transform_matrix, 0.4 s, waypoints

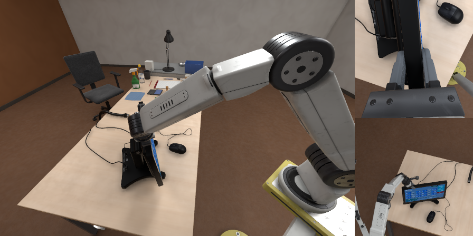R 561 320 298, 50 -21 -84, -30 -95 6, 23. Camera 180 431 708, 64 -44 -63, -57 -82 0
matrix: 0.812 -0.304 0.498 0.561 -0.224 -0.951 -0.215 0.320 0.539 0.063 -0.840 0.298; gripper: 0.023

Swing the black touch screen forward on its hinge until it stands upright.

matrix: 0.808 -0.304 0.505 0.558 -0.265 -0.952 -0.150 0.309 0.526 -0.012 -0.850 0.288; gripper: 0.000
